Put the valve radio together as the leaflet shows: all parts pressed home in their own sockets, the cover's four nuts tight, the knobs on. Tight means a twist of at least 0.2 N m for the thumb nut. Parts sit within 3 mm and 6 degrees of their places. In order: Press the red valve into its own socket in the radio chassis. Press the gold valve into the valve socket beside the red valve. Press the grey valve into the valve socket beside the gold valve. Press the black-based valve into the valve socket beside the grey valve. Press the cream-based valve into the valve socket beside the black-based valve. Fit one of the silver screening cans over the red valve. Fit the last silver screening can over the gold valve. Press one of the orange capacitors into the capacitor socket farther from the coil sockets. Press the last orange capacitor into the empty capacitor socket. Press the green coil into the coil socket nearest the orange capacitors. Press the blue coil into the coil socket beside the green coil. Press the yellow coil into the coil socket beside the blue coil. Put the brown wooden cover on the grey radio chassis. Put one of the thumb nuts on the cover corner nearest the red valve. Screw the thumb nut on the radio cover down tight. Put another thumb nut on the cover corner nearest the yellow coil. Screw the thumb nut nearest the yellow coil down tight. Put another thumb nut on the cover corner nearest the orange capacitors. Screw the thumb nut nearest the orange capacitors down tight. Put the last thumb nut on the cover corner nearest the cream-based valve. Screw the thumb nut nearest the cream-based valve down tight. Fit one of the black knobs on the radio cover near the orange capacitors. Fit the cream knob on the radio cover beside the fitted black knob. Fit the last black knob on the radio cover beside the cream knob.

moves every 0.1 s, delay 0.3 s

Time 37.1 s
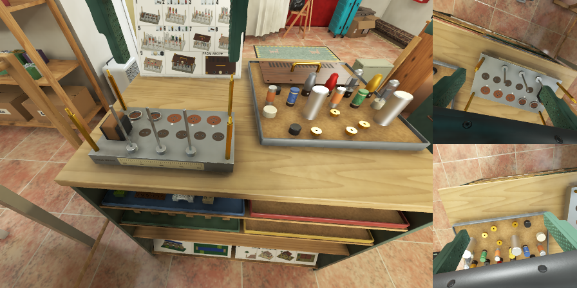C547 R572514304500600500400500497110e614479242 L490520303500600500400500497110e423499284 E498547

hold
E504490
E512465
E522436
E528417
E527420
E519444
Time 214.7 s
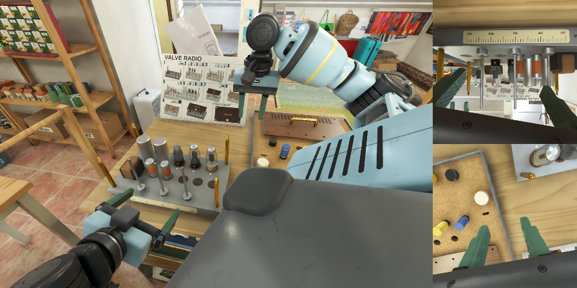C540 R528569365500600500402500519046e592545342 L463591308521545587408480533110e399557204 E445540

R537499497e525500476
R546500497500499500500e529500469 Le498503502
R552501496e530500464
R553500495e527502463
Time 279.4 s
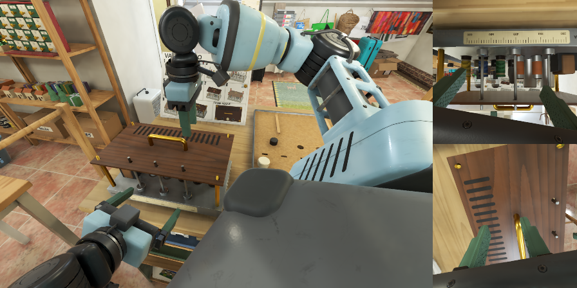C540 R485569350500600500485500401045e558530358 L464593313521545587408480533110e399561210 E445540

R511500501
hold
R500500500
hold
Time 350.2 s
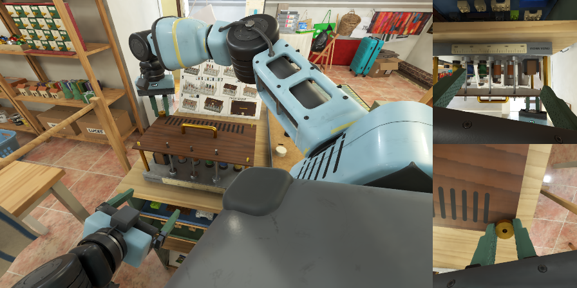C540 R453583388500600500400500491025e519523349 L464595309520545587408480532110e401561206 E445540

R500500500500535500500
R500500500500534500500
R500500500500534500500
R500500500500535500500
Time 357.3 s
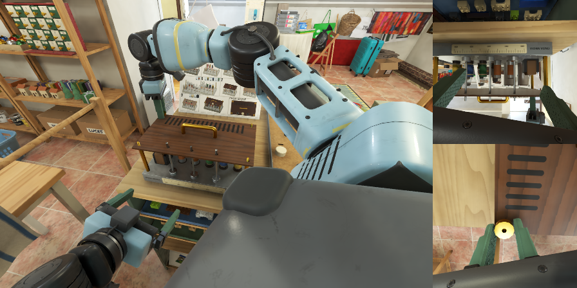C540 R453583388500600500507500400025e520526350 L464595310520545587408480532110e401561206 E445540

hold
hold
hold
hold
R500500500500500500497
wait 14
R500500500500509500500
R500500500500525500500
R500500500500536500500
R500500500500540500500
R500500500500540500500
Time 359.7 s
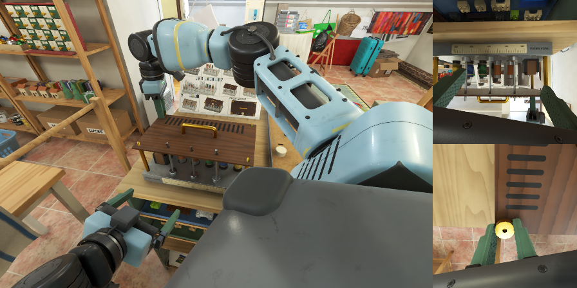C540 R453583388500600500502500400025e520526350 L464595309520545587408480532110e401561206 E445540

R500500500500540500500
R500500500500540500500
R500500500500540500500
R500500500500540500500
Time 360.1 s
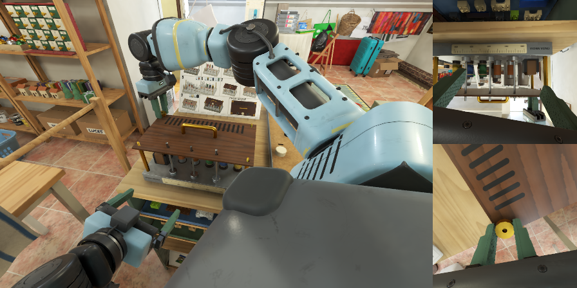C540 R453583388501600500449500414025e519524350 L464595309520545587408480532110e401561206 E445540

R500500500500541500500
R500500500500541500500
R500500500500540500500
R500500500500540500500
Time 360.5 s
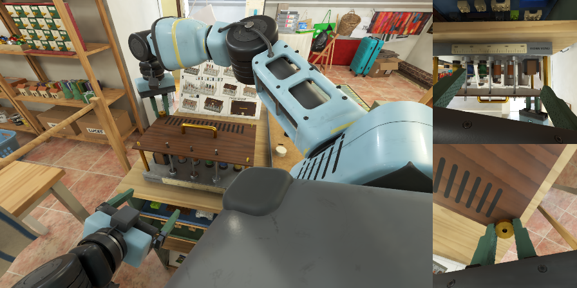C540 R453583388501600500409500458025e519523349 L464595309520545587408480532110e401561206 E445540

R500500500500540500500
R500500500500540500500
R500500500500540500500
R500500500500540500500
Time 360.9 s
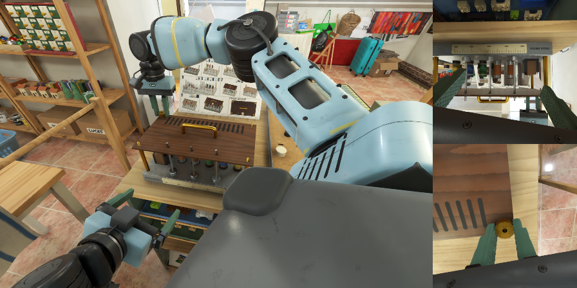C540 R453583388500600500401500517025e518522349 L464595309520545587408480532110e401561206 E445540

R500500500500540500500
R500500500500541500500
R500500500500541500500
R500500500500540500500
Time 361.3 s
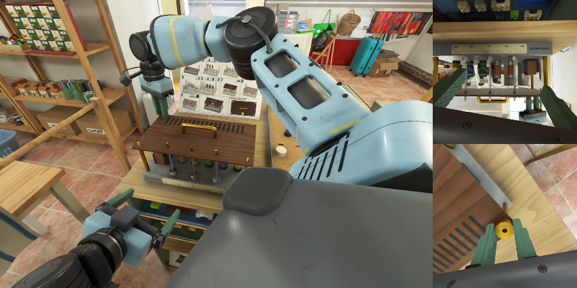C540 R453583388500600499428500569025e518520348 L464595309520545587408480532110e401561206 E445540

R500500500500531500500
R500500500500515500500
R500500500500504500500
hold
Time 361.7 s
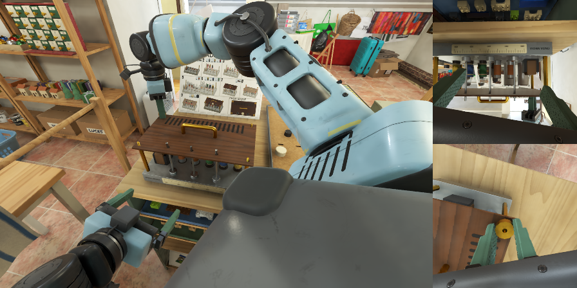C540 R453584388500600500479500598025e518519347 L464595309520545587408480532110e401561206 E445540

hold
R500500500500500500514
hold
hold
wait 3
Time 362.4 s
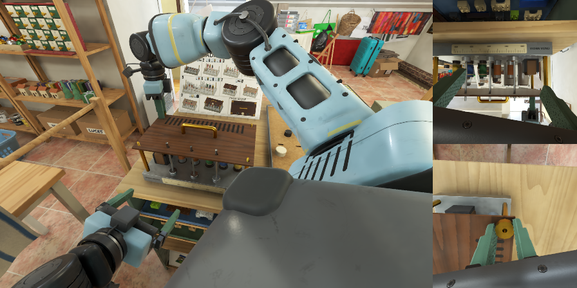C540 R453584388499600500493500600025e518518347 L464595309520545587408480532110e401561206 E445540

hold
hold
hold
hold
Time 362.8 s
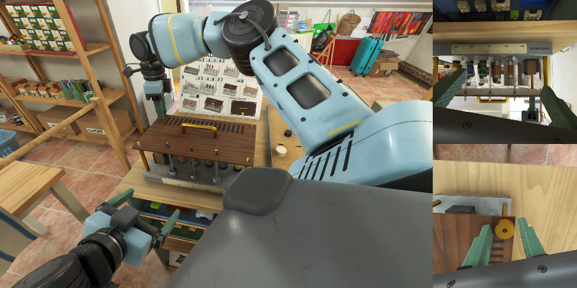C540 R453584388499600500493500600039e518518347 L464595309520545587408480532110e401561206 E445540

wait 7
R500500500500493500500
R500500500500481500500
R500500500500472500500
R500500500500469500500
R500500500500468500500
R499500500500469500500
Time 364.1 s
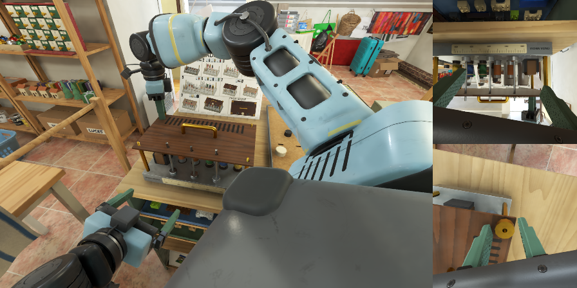C540 R453583388500600500475500597039e518519347 L464595309520545587408480532110e401561206 E445540

R499500500500469500500
R500500499500469500500
R500500499500469500500
R500500500500469500500
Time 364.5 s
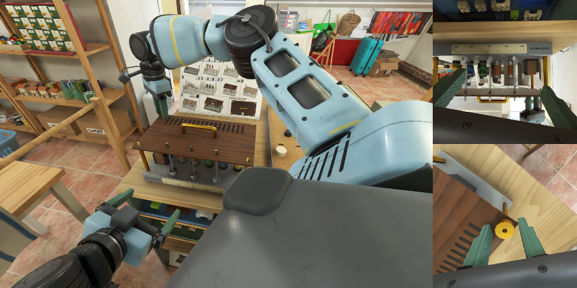C540 R453583388500600499434500575039e518520348 L464595309520545587408480532110e401561206 E445540

R500500501500469500500
R500500500500469500500
R500500500500469500500
R501500500500469500500
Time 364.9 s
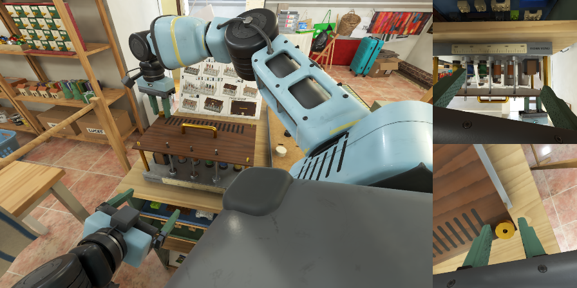C540 R453583388500600500407500538039e519521348 L464595309520545587408480532110e401561206 E445540

R500500500500469500500
R500501500500469500500
R500501500500469500500
R500500500500468500500
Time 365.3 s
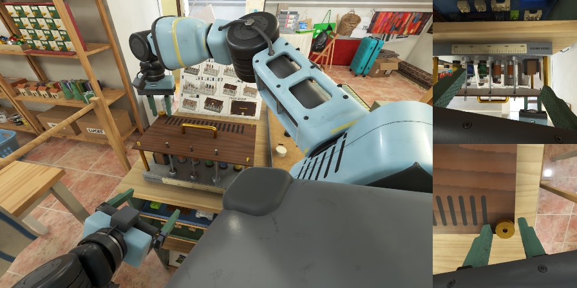C540 R453583388500600500400500492039e519522349 L464595309520545587408480532110e401561206 E445540

R500500500500468500500
R500500500500469500500
R500500501500469499500
R500500500500469499500
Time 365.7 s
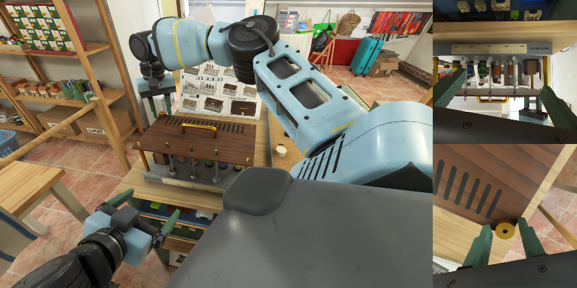C540 R453584388500600500415500448039e519523349 L464595309520545587408480532110e401561206 E445540

R499500500500469500500
R500500500500469500500
R501500500500469500500
R500500500500469500500
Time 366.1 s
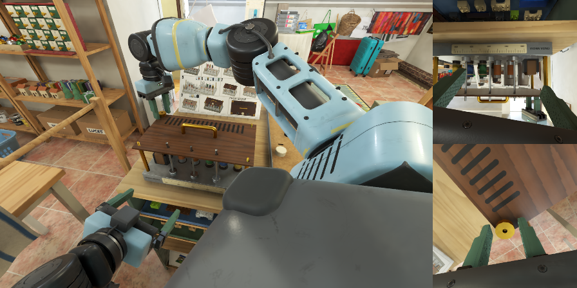C540 R453584388501600500447500415039e519524350 L464595309520545587408480532110e401561206 E445540

R500500500500469500500
R500500500500476500500
R500500500500488500500
hold
